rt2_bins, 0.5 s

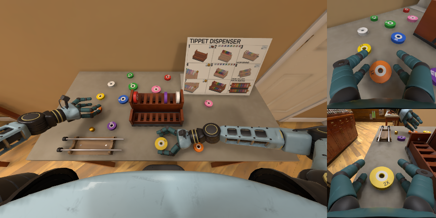R 254 11 32, -8 94 -33, 100 9 1, 69, tips 19 -43 131, 19 43 131, -19 42 131, -19 -43 131. L 448 379 50, 71 -50 -49, -57 -82 0, 60, tips 19 40 131, 19 -36 131, -19 -37 131, -19 36 131. Base. Head 0 58. Camera 121 1 539, 53 0 -85, 0 -100 0

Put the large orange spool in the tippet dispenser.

0 128 128 128 128 128 128 96 128 128 128 128 128 128 128 128 128 128 128 128 128 128 121 128 128 128 91 128 128 128 128 128 128 128 128 128 128 128 128 128 128 128 128 128
